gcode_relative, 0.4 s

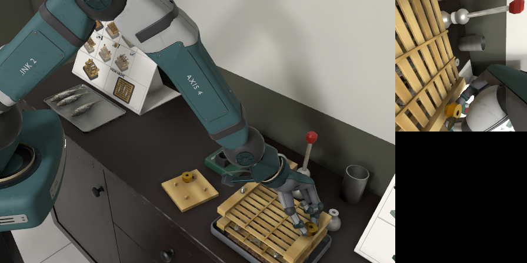R 652 -132 963, 26 -58 -78, 83 55 -13, 12, tips 15 27 124, 15 64 125, 7 43 71. Base. Camera 343 -625 1597, 12 79 -60, 99 -15 1

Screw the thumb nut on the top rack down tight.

G91 G1 X1.9 Y-0.3 Z0.0 A8.2 B5.7 C-8.8 S0.0
M100 (index) 0.3 -1.6 0.3
M100 (middle) 0.1 0.2 -4.3
